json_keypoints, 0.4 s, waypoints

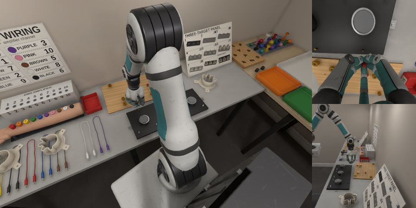R 504 -94 83, 1 0 -100, 89 45 1, 10, tips 0 -11 146, 11 -4 146, 7 11 146, -8 12 146, -12 -4 146. Base. Head -37 54. Camera 0 142 816, 47 -36 -80, -60 -80 0
{"arm": {"points": [503.2, -94.0, 202.6, 490.7, -100.6, 82.5, 517.4, -87.2, 82.7], "thumb": [0.0, -11.1, 146.1], "index": [10.8, -4.1, 146.0], "middle": [7.4, 11.4, 146.0], "ring": [-8.1, 11.5, 145.7], "little": [-11.9, -4.0, 145.6]}, "base": [0.0, 0.0, 0.000], "head": [-0.643, 0.935]}

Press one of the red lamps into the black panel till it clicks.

{"arm": {"points": [495.5, -97.0, 165.8, 481.3, -103.2, 45.8, 508.4, -90.9, 45.7], "thumb": [0.0, 7.9, 133.4], "index": [-14.7, 6.3, 126.0], "middle": [-7.6, -13.6, 125.0], "ring": [7.9, -11.9, 125.8], "little": [13.1, 6.0, 126.6]}, "base": [0.0, -0.1, 0.000], "head": [-0.640, 0.933]}
